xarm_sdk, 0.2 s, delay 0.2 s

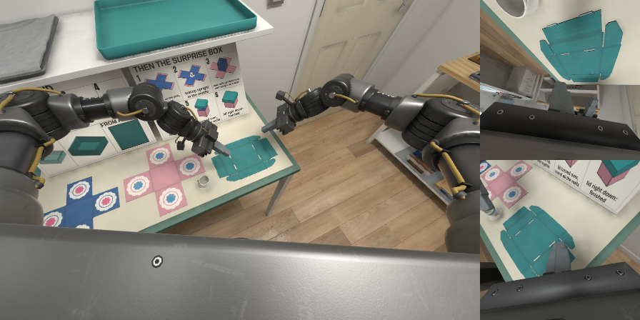R 599 -68 92, 6 68 -73, 100 -9 -1, 0. L 465 75 111, -4 -68 -73, 100 -7 0, 0. Base. Head 3 59. Camera 119 5 635, 52 3 -85, 6 -100 0
right.set_servo_cartesian([598.8, -68.0, 92.4, -179.4, -43.0, 84.4])
right.set_gripper_position(0)
left.set_servo_cartesian([464.8, 74.6, 111.3, 179.7, 43.3, 85.9])
left.set_gripper_position(0)
base.move(0.0, 0.0, 0.0)
head.move(3.4, 58.7)

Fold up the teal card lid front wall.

right.set_servo_cartesian([635.9, -71.9, 33.7, -179.6, -40.7, 80.7])
left.set_servo_cartesian([404.9, 86.7, 47.5, 180.1, 41.5, 81.6])
head.move(3.3, 58.7)
